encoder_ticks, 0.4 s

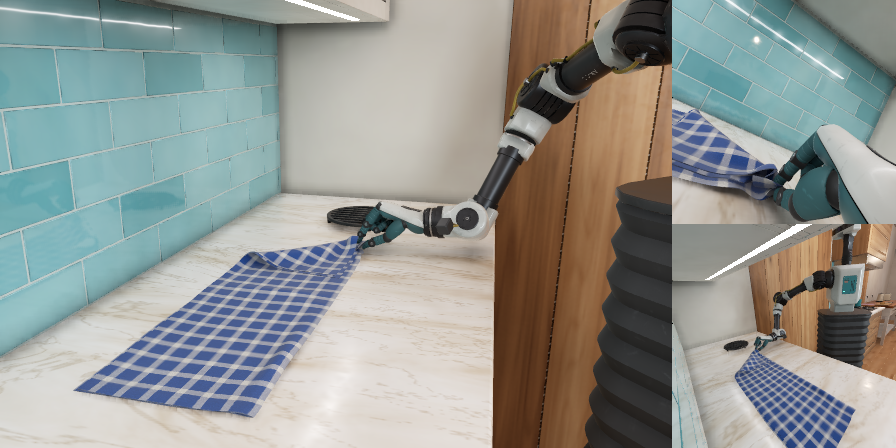R joints -58 60 87 -65 -62 167, 228 -622 22, 56 -47 -68, 35 -61 71, 0, tips 10 39 124, 16 52 126, 6 44 65, -10 43 57, -22 42 52. Torso joints 458. Camera 825 321 376, -47 -84 -27, -87 49 0
1393,2730,3037,1305,1342,3945,0,10,39,124,16,52,126,6,44,65,-10,43,57,-22,42,52,458

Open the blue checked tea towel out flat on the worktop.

1393,2729,3037,1305,1343,3945,14,15,27,125,16,66,125,6,44,73,-10,41,64,-21,40,59,458
